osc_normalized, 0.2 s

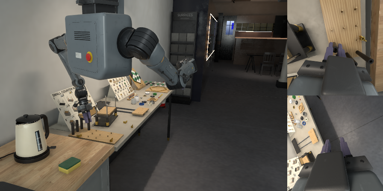R 707 45 322, 45 37 -81, 18 -93 -33, 33. L 183 453 70, 4 -34 -94, -99 -12 0, 17. Base. Camera -615 -930 690, 67 69 -26, 72 -69 2

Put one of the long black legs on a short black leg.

[0.000, 0.000, 0.000, 0.000, 0.000, 0.000, 0.29, 0.012, 0.014, 0.174, -0.001, 0.000, 0.014, 1.00, 0.000, 0.000, 0.000]
